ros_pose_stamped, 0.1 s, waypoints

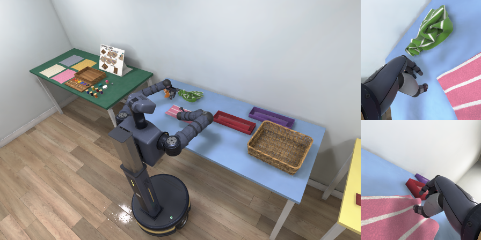R 607 -123 44, 47 -40 -79, 60 -51 62, 18, tips 15 23 124, 15 70 126, 7 43 74, -10 40 66, -21 39 59. L 652 250 82, -19 16 -97, -98 -8 18, 14, tips 15 -26 124, 15 -67 125, 7 -43 74, -10 -40 66, -21 -39 60. Base. Camera -560 -869 1336, 55 48 -69, 58 -81 -10
right_pose: {position: {x: 0.6067, y: -0.1229, z: 0.0445}, orientation: {x: 0.857, y: 0.398, z: 0.139, w: 0.296}}
right_gripper: {position: 0.0185}
right_thumb: {thumb_x: 0.0147, thumb_y: 0.0232, thumb_z: 0.1244}
right_index: {index_x: 0.0149, index_y: 0.0701, index_z: 0.1257}
right_middle: {middle_x: 0.0066, middle_y: 0.0433, middle_z: 0.0739}
right_ring: {ring_x: -0.0102, ring_y: 0.0399, ring_z: 0.0661}
right_little: {little_x: -0.0214, little_y: 0.0389, little_z: 0.0592}
left_pose: {position: {x: 0.6517, y: 0.2504, z: 0.0819}, orientation: {x: 0.724, y: -0.678, z: -0.125, w: 0.004}}
left_gripper: {position: 0.0141}
left_thumb: {thumb_x: 0.0150, thumb_y: -0.0263, thumb_z: 0.1243}
left_index: {index_x: 0.0151, index_y: -0.0674, index_z: 0.1253}
left_middle: {middle_x: 0.0066, middle_y: -0.0434, middle_z: 0.0742}
left_ring: {ring_x: -0.0098, ring_y: -0.0404, ring_z: 0.0662}
left_little: {little_x: -0.0209, little_y: -0.0388, little_z: 0.0596}
base: {forward: 0.0000, left: 0.0000, turn_left: 0.000}

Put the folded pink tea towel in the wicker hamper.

right_pose: {position: {x: 0.5916, y: -0.1167, z: 0.0668}, orientation: {x: 0.858, y: 0.398, z: 0.140, w: 0.295}}
right_gripper: {position: 0.0189}
right_thumb: {thumb_x: 0.0149, thumb_y: 0.0226, thumb_z: 0.1246}
right_index: {index_x: 0.0145, index_y: 0.0701, index_z: 0.1257}
right_middle: {middle_x: 0.0066, middle_y: 0.0435, middle_z: 0.0734}
right_ring: {ring_x: -0.0102, ring_y: 0.0398, ring_z: 0.0661}
right_little: {little_x: -0.0210, little_y: 0.0389, little_z: 0.0592}
left_pose: {position: {x: 0.6519, y: 0.2505, z: 0.0814}, orientation: {x: 0.725, y: -0.677, z: -0.126, w: 0.006}}
left_gripper: {position: 0.0140}
left_thumb: {thumb_x: 0.0151, thumb_y: -0.0264, thumb_z: 0.1243}
left_index: {index_x: 0.0149, index_y: -0.0675, index_z: 0.1257}
left_middle: {middle_x: 0.0066, middle_y: -0.0432, middle_z: 0.0741}
left_ring: {ring_x: -0.0099, ring_y: -0.0405, ring_z: 0.0662}
left_little: {little_x: -0.0207, little_y: -0.0387, little_z: 0.0596}
